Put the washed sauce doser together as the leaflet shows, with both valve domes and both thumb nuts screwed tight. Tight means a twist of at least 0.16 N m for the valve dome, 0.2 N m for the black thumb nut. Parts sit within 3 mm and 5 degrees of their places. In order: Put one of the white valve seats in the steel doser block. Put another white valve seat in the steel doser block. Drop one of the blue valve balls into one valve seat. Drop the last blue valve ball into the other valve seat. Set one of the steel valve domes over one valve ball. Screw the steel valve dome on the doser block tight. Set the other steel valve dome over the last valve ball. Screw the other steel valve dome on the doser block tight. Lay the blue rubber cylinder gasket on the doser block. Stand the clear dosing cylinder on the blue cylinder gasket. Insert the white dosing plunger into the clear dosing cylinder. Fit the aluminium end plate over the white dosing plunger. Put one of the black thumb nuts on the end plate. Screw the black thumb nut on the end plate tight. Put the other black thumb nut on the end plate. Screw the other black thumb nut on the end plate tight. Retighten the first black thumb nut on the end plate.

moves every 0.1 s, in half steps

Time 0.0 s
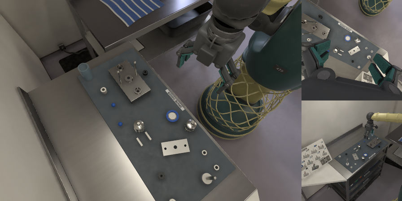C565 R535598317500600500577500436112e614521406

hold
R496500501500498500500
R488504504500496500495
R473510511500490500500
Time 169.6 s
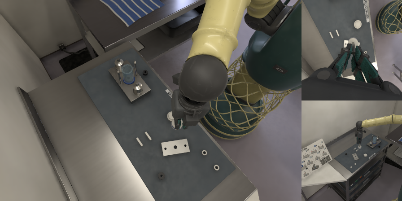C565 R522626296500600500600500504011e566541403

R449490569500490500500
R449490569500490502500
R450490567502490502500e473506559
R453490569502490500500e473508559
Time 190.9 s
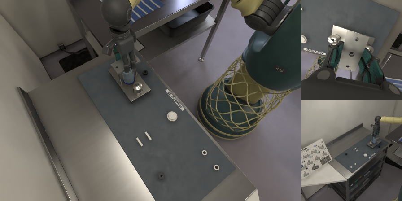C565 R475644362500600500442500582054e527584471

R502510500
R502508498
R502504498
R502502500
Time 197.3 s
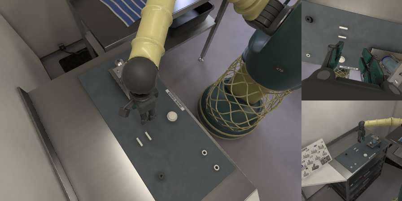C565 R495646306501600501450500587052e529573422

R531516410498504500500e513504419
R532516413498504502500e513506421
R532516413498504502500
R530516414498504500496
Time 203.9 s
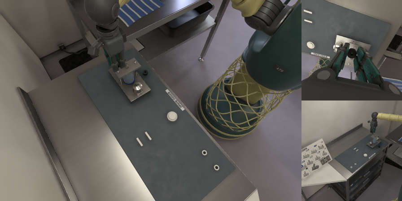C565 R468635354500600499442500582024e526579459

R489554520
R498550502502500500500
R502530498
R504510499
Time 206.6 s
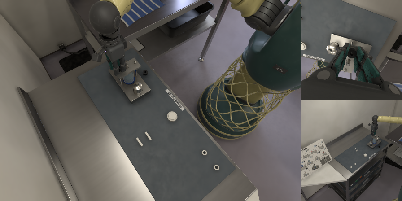C565 R467646357500600500442500582024e525584462

R502504502
R500506500
hold
hold
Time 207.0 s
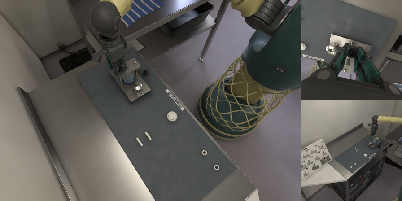C565 R467646357500600500442500582024e524584462

hold
hold
hold
hold
R502500500
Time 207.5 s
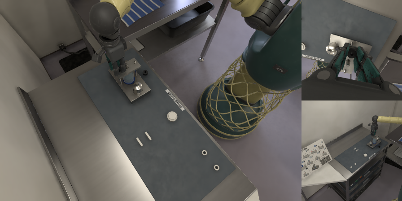C565 R467647357500600500442500582024e524584462

R502502500
R502504500
Re496508503
hold
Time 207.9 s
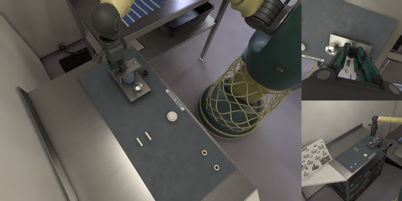C565 R467647357500600500442500582024e524585463

R502500502
hold
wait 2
R502500500
R502502500
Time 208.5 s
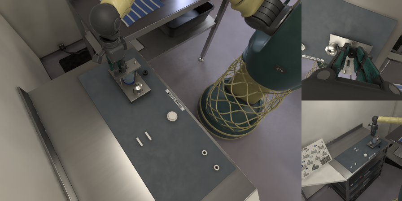C565 R467648356500600500442500582024e524585463

R502502500
hold
hold
R502500500500514500500
R502502500500528500500
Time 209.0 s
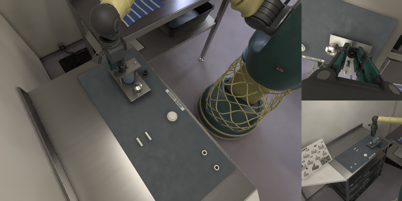C565 R467648356500600500446500584024e524585463

R502502500502534500500
R502500500502536500500
R502502500500536500500
R504502499500532500500
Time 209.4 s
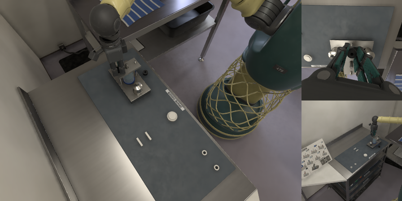C565 R467648356500600500469500595024e525583462

R502502500500520500500
hold
hold
hold
hold
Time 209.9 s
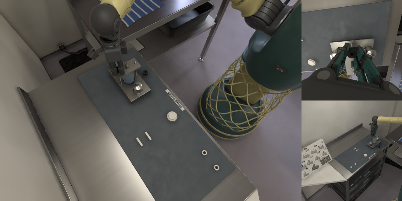C565 R467648356500600500478500597024e526582461

R502502500500500500515
R502502500500500500508
hold
R502498500
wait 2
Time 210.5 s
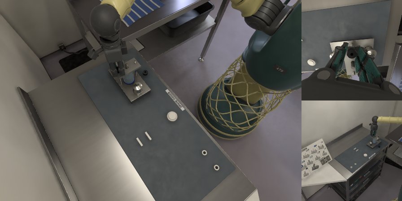C565 R467648356500600500478500597032e526582462

hold
R502498500500496500500
R502498500500492500500
R502500498500484500500e496510501
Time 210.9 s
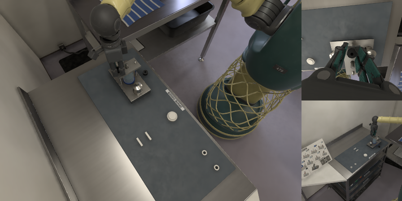C565 R467648356500600500475500597032e525582462

R500500498500478500500
R500500500500472500500
R500498500500468500500
R500496498500468500500
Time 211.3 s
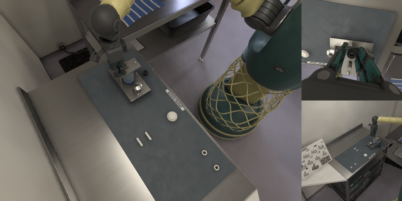C565 R467648356500600500453500588032e525584462

R500496498500472502500
R502498498500480502500
R502500500500488500500
hold
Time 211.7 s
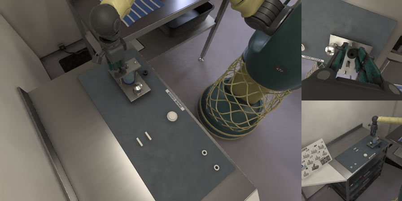C565 R467648356500600500442500581032e524585462

hold
hold
R502498500
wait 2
R502498500500500500468
hold
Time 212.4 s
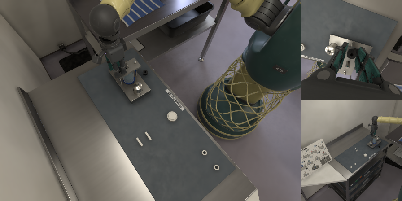C565 R467648356500600500442500582030e524585462

hold
hold
hold
hold
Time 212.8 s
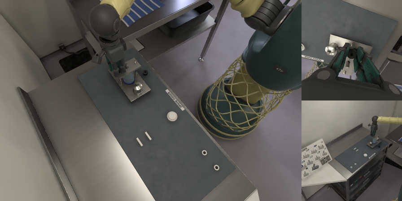C565 R467648356500600500442500582023e524585462

R502500498500516500500
R502502498500536500500e499496496
R502502498500564500500
R502502498500586500500
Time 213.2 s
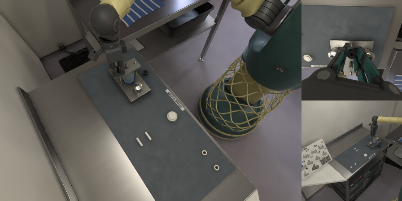C565 R467648356500600500466500594023e525583462

R502502498500598500500e512476490
R502502500500600500500
R502502500500600500500e514474487
R502502500500602500500
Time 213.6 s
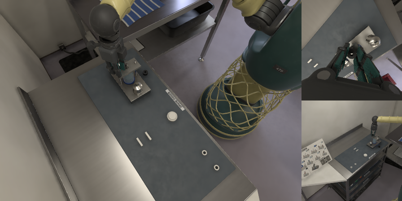C565 R467648356500600500537500593023e528577459

R502502498500602500500e515470483
R502502498500600500500
R502502498500600500500
R502502500500600500500e521466478
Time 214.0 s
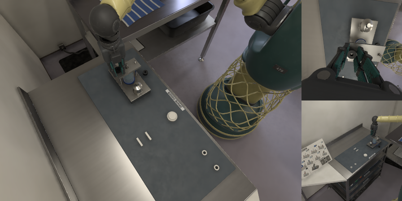C565 R467648356500600500594500533023e532570455

R502502500500600500500
R502502500500600500500e522464474
R502500500500600500500
R502500500500602498500
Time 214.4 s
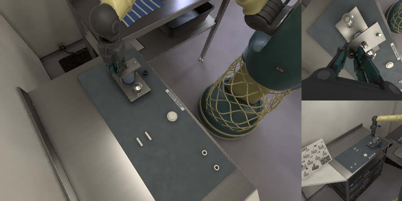C565 R467648356500600500592500460023e537562450

R504500499500600500500e528464463
R504500499500600500500
R502500500500600498500
R502500500502600500500e532464452
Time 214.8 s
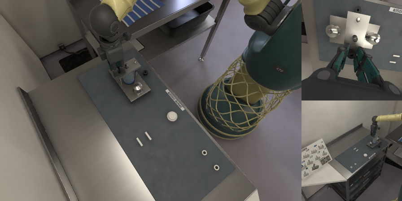C565 R467648356500600500540500408023e544554441

R504500499502600500500
R504500499500600500500
R504500499500600500500e537470443
R504500499500600500500
